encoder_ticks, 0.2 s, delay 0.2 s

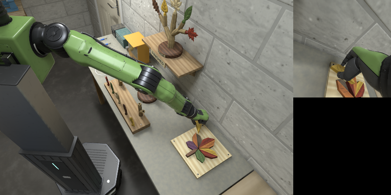R joints -59 69 57 -11 131, 80 -766 96, -1 -8 -100, 27 -96 8, 11, tips 15 30 124, 15 66 125, 6 45 62, -11 44 56. Torso joints 902. Base. Camera -502 -520 986, 64 4 -77, 7 -100 0
1375,2831,2697,1926,3542,11,15,30,124,15,66,125,6,45,62,-11,44,56,902,0,0,2048

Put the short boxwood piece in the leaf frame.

1431,2772,2529,2116,3570,0,17,41,121,17,56,123,6,45,62,-11,44,56,902,0,0,2048
